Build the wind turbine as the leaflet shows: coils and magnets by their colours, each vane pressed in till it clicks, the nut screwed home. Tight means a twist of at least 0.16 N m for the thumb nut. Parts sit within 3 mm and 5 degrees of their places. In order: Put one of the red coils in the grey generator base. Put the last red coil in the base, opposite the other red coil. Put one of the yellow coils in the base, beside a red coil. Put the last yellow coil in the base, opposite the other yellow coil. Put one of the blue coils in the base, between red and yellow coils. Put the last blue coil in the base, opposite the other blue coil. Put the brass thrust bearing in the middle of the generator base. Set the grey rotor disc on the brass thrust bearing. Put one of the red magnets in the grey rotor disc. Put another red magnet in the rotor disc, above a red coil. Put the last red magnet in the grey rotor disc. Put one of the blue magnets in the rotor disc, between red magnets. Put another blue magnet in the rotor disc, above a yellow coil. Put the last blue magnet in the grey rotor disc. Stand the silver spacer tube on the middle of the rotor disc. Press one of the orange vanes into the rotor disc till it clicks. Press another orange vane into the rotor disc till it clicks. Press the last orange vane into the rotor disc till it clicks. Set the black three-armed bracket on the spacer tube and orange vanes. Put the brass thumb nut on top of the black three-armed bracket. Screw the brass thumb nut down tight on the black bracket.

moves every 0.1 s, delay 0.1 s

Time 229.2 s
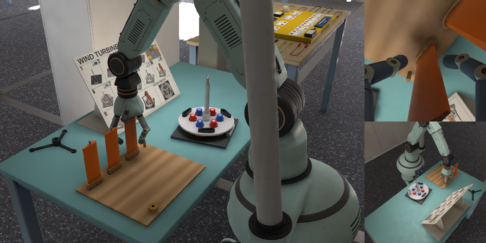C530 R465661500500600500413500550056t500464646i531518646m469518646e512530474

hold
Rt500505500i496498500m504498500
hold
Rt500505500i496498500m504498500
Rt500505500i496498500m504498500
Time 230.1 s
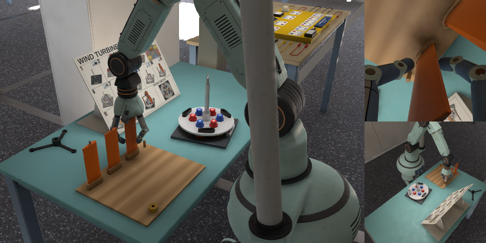C530 R465661500500600500413500550038t500475646i524514646m477514646e512530474

Rt500505500i497498500m504498500
Rt500505500i497498500m504497500
Rt500505500i496498500m504497500
Rt500505500i496498500m504497500
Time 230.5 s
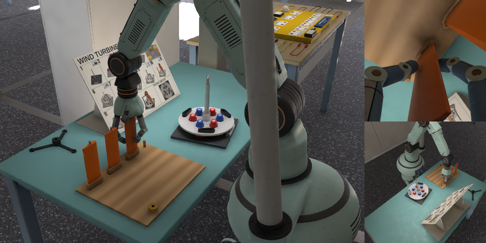C530 R465661500500600500413500550027t500481646i521512646m481511646e512530474

Rt500505500i496498500m504498500
Rt500505500i496498500m504498500
Rt500505500i496498500m504498500
Rt500499500i496497500m500499500
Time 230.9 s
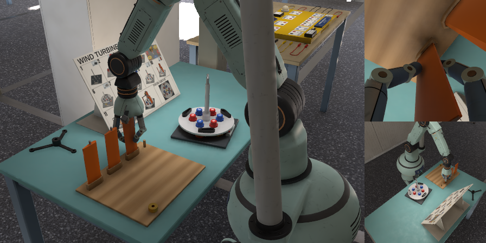C530 R465661500500600500413500550017t500487647i516510646m485509647e512530474

Rt500503498i497497498m504497497
Rt500510495i491494494m511493493
Rt500516492i486491491m517490490
Rt500516491i486491491m517489489
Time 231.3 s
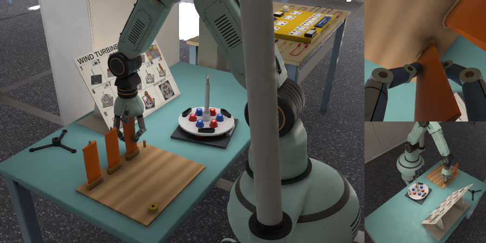C530 R465661500500600500413500550012t500487646i512509645m488508645e512530474

Ri489490493m515488491
Rt500515492i492490494m513488491
Rm512487491
hold
Ri493490495m512487491
R500499500
R500496500i494489495m512486491
R500491500
